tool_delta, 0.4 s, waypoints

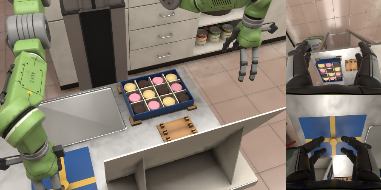R -225 666 303, 1 100 1, -30 -1 96, 42, tips 19 -30 147, 18 28 146, -18 29 146, -18 -29 146. L 322 595 683, 0 100 0, 16 0 -99, 126, tips 19 73 147, 18 -74 146, -18 -74 146, -18 74 146. Base. Camera 1630, 1 75 67, 100 -1 0

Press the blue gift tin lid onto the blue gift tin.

R502498500501501499501t500500500i500501500m500501500r500499500 L500500500500500500500i500500500m500500500r500500500 B500500500
